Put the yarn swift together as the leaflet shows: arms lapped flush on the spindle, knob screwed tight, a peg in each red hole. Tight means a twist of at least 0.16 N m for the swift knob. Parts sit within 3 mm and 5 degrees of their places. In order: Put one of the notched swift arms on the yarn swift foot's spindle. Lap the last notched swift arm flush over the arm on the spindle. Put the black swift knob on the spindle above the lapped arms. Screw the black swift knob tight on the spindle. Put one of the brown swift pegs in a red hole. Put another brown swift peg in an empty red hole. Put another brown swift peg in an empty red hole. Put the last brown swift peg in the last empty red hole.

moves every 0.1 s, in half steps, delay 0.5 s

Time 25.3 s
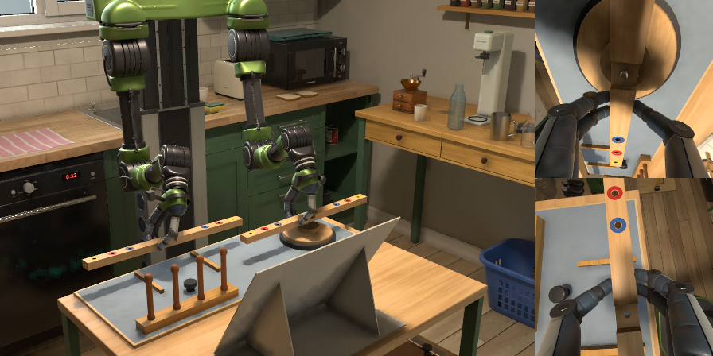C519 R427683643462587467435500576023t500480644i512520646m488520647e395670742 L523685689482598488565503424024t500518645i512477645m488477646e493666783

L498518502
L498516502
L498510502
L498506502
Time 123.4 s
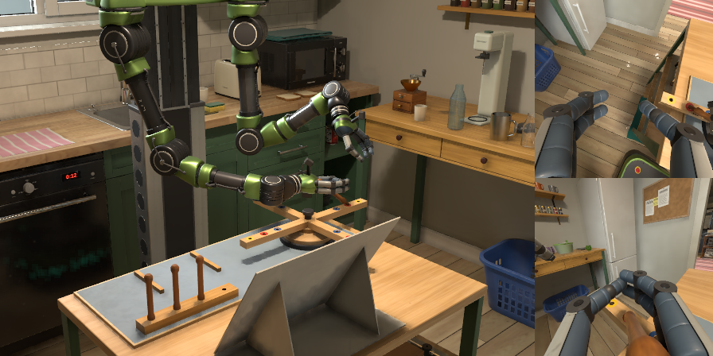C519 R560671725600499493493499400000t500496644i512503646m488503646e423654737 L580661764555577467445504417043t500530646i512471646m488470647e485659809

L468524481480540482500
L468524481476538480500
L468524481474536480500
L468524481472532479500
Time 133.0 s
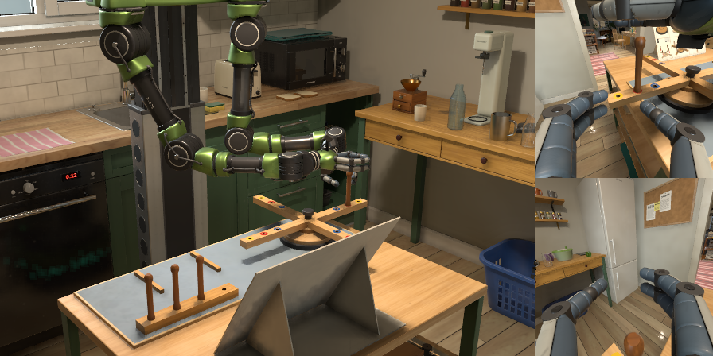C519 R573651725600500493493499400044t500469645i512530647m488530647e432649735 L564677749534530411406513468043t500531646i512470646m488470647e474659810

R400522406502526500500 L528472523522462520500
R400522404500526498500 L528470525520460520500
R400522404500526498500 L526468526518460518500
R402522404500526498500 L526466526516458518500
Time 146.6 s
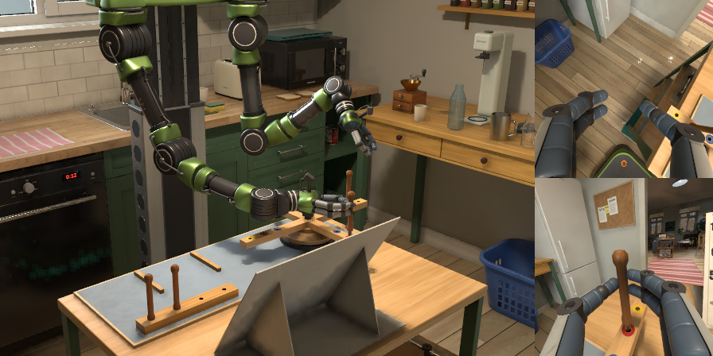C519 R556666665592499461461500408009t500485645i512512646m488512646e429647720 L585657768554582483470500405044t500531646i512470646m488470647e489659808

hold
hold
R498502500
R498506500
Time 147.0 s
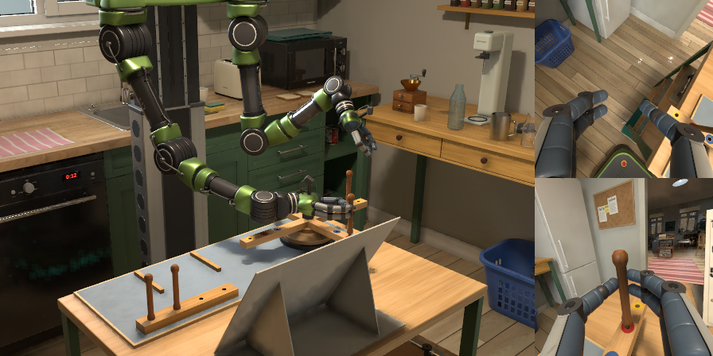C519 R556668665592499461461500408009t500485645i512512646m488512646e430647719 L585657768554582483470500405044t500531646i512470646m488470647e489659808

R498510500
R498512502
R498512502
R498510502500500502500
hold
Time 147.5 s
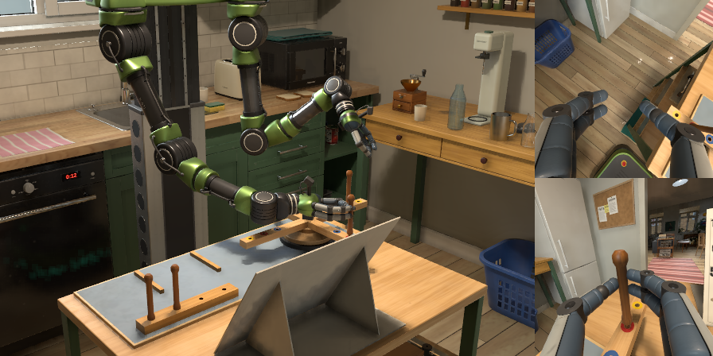C519 R556668665592499461461500408009t500485645i512512646m488512646e430647719 L585657768554582483470500405044t500531646i512470646m488470647e489659808

hold
hold
R496498500t500506498i500495498m500495498
R496496500t500502499i500498499m500498499
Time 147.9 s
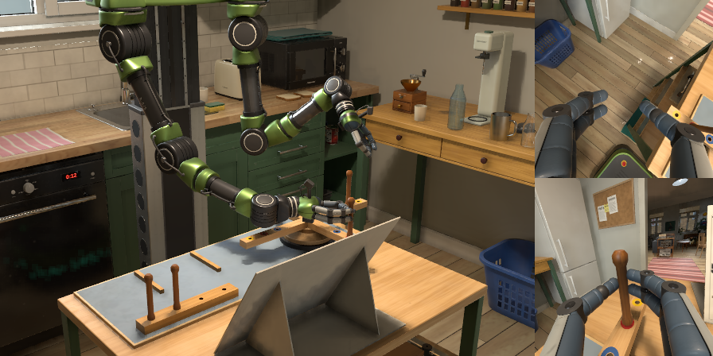C519 R556670665592499461461500408009t500485645i512512646m488512646e431646719 L585657768554582483470500405044t500531646i512470646m488470647e489659808

Rt500499500i500501500m500501500
R496496502t500498500i500502500m500502500
R488494504t500497500i500503500m500503500
R478492508t500496500i500504500m500504500
R456488515t500488500i500513500m500513500
R434482517t500488500i500515500m500515500
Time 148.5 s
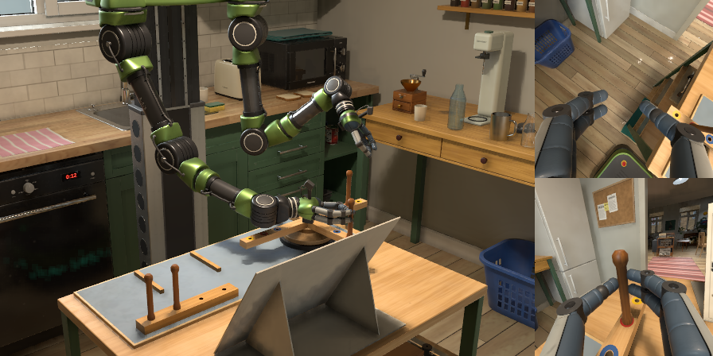C519 R556671665592499461461500408010t500485645i512512646m488512647e431646719 L585657768554582483470500405044t500531646i512470646m488470647e489659808

R412484508500506498500t500490500
R398484490500510498500
R389490468500516498500
R387492450500520500500
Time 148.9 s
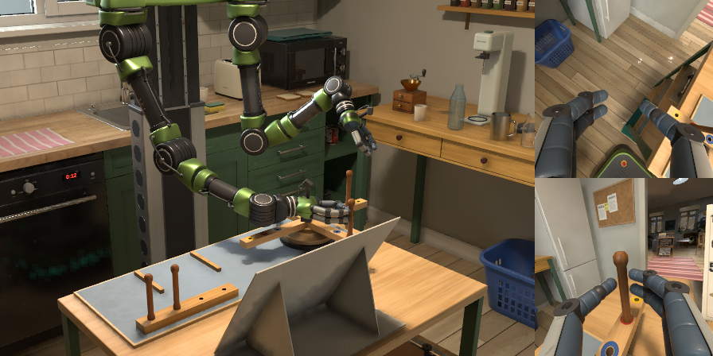C519 R554670665592500461461500408018t500481645i512516646m488516647e429647720 L585657768554582483470500405044t500531646i512470646m488470647e489659808

R385496438500524500500
R385496432500524500500
R383498430500526498500
R383500430500526498500
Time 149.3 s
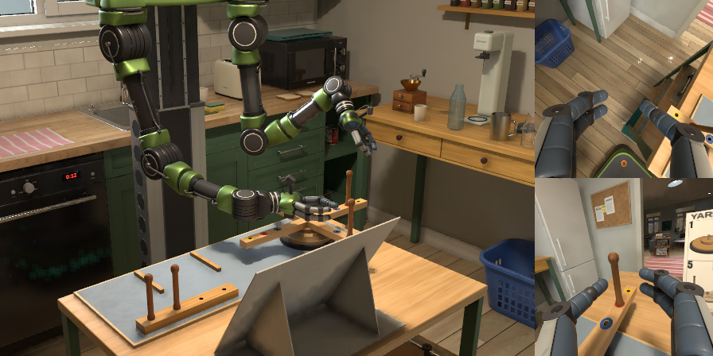C519 R541668666591500458458500409043t500469645i512529646m488529647e418653726 L585657768554582483470500405044t500531646i512470646m488470647e489659808

R383504432500526498500
R383506432500526500500
R383506430500526500500
R383506430500526500500
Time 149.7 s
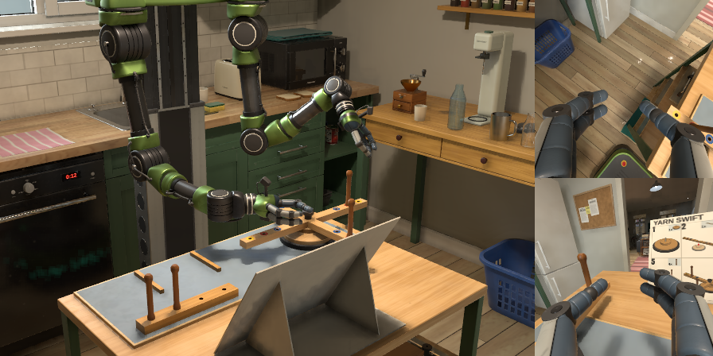C519 R522667655585500447447500415044t500469645i512530646m488530647e407657732 L585657768554582483470500405044t500531646i512470646m488470647e489659808

R383508430500526500500
R383508430498526500500
R383508428498526500500
R383508430500526500500
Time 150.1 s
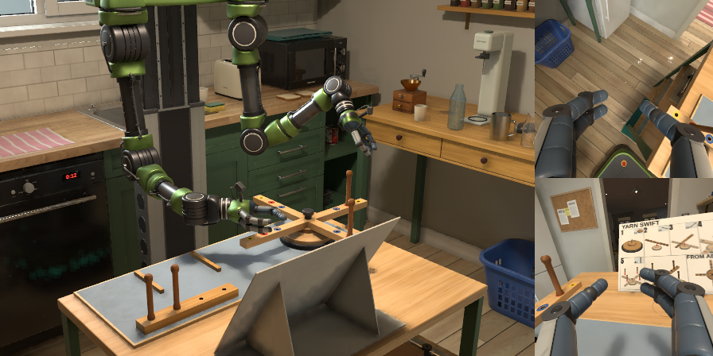C519 R502668643576500435435500424044t500469645i512530646m488530647e400658736 L585657768554582483470500405044t500531646i512470646m488470647e489659808

R383508430500526500500
R383510430500526500500
R385512430500526500500
R387516432500526500500
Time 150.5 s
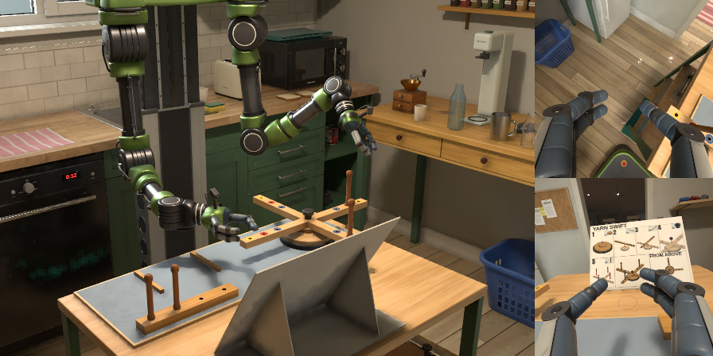C519 R483669631567500425425500433044t500469645i512530646m488530647e396659739 L585657768554582483470500405044t500531646i512470646m488470647e489659808

R391518432500526500500
R399520434500524500500
R421522437500520500500
R447524443500514500500
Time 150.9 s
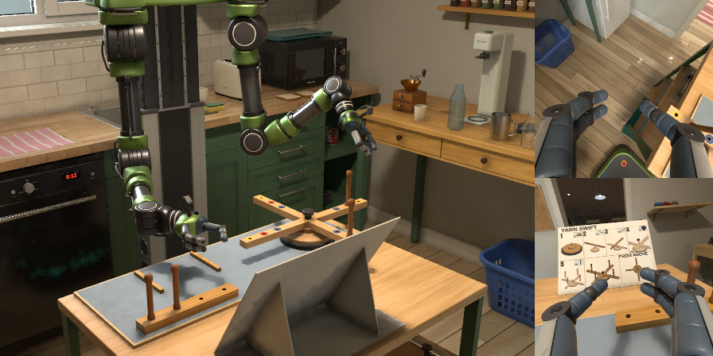C519 R463671619555500417417500445044t500469645i512530646m488530647e394659738 L585657768554582483470500405044t500531646i512470646m488470647e489659808

R475522450
R495520460
R504512472
R506506484
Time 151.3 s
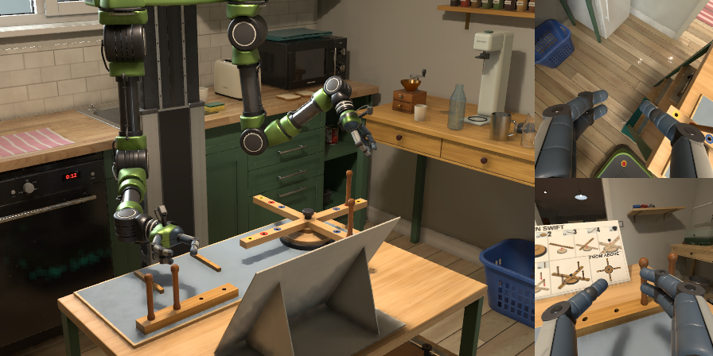C519 R445674607543500410410500457044t500469645i512530646m488530647e394659735 L585657768554582483470500405044t500531646i512470646m488470647e489659808

hold
hold
hold
hold
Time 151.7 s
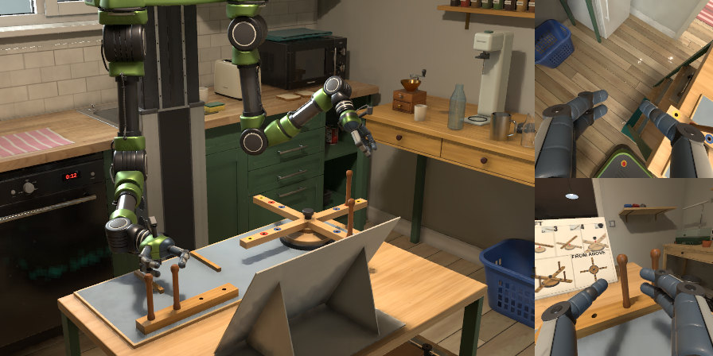C519 R441678599539499408408500461044t500469645i512530646m488530647e394657728 L585657768554582483470500405044t500531646i512470646m488470647e489659808

hold
R500500502
hold
hold
R500498502
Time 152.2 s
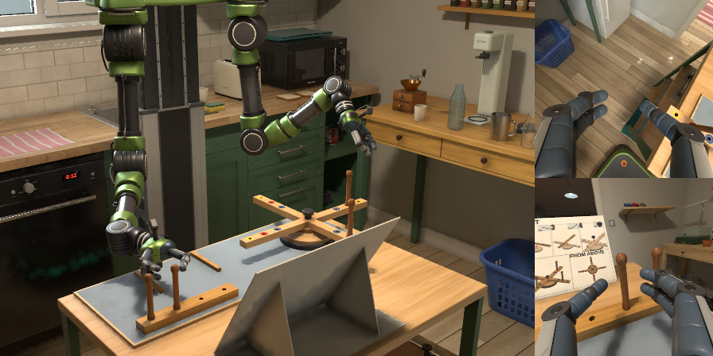C519 R442679598539500408408500461044t500469645i512530646m488530647e394657725 L585657768554582483470500405044t500531646i512470646m488470647e489659808

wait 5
R504504490t500504500i500495500m500495500
R510510478
R517514464t500504500m500495500
R519514456t500501500i500499500m500499500
R517508460t500505499i500497499m500496499
R513504470t500501500i500499500m500499500
Rt500503499i500497499m500497499
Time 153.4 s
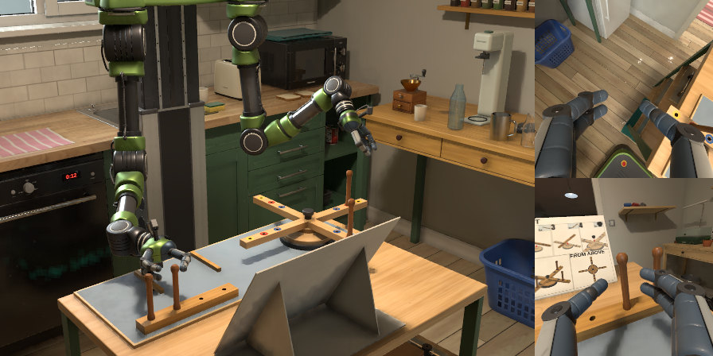C519 R442679597539500408408500461042t500470645i512529646m488529647e394657725 L585657768554582483470500405044t500531646i512470646m488470647e489659808

Rt500500501i500500501m500499500
Rt500503500i500498500m500497500
Rt500500501i500500501m500500501
R498498500t500499500m500502500
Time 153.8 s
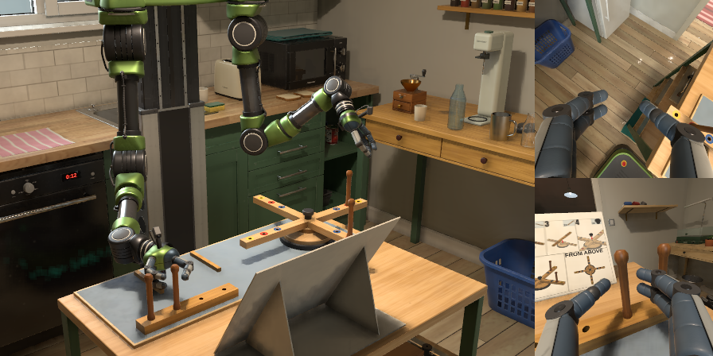C519 R445682591539499408408500461034t500474645i512525646m488525646e396654716 L585657768554582483470500405044t500531646i512470646m488470647e489659808

Ri500501500m500502500
Rt500504500i500495500m500495500
Rm500496500
Ri500495500m500495500
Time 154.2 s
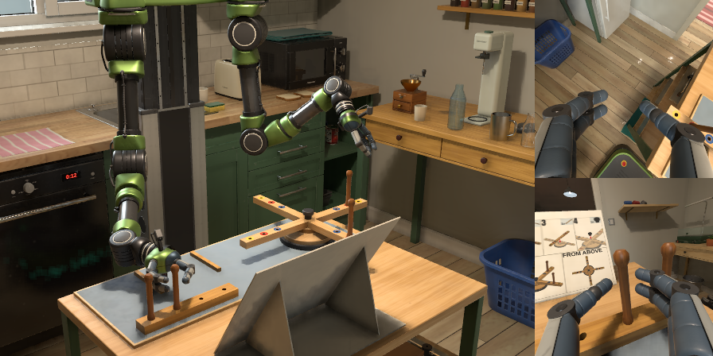C519 R446682589539500408408500461029t500476645i512523646m488522646e396653714 L585657768554582483470500405044t500531646i512470646m488470647e489659808

Rt500504500i500495500m500495500
Rt500504500i500495500
Rt500504500i500495500m500495500
Rt500504500i500495500m500495500
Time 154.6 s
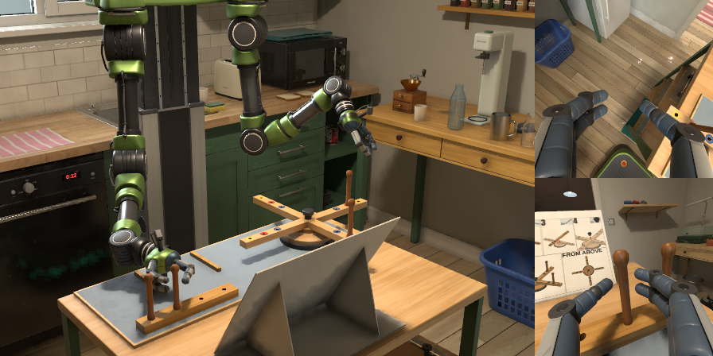C519 R446682588539500408408500461027t500477645i512521647m488521646e396653714 L585657768554582483470500405044t500531646i512470646m488470647e489659808

Rt500504500i500495500m500495500
Rt500504500i500495500m500495500
Rt500502499i500498499m500499499
Rt500505498i500497498m500497498
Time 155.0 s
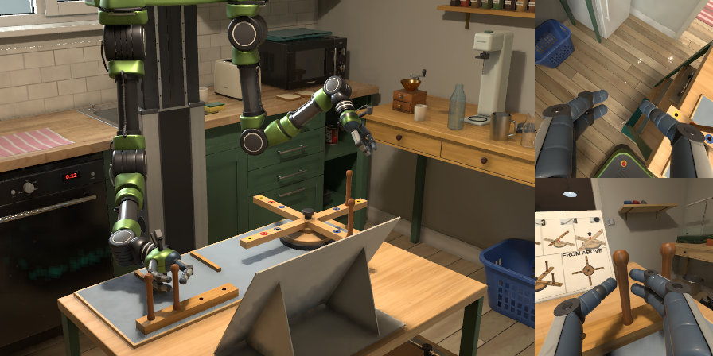C519 R446682588539500408408500461016t500482645i512516647m488516646e396653714 L585657768554582483470500405044t500531646i512470646m488470647e489659808

Rt500508496i500494497m500494497
R500494502
R500488502t500508497i500493498
R500478502m500493498
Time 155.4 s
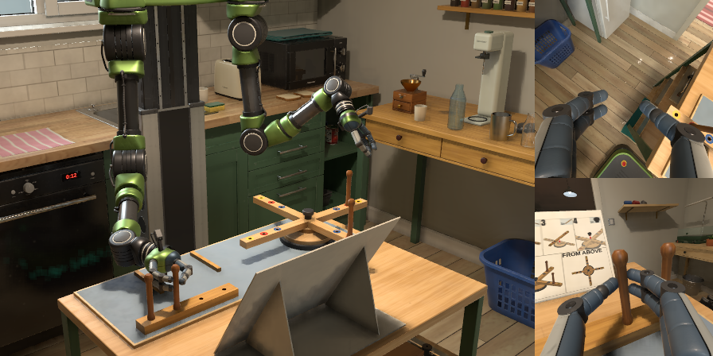C519 R446682588539500408408500461011t500485646i512512647m488512647e396653714 L585657768554582483470500405044t500531646i512470646m488470647e489659808

R498466502
R498450502i500493497
R498430502
R498428502
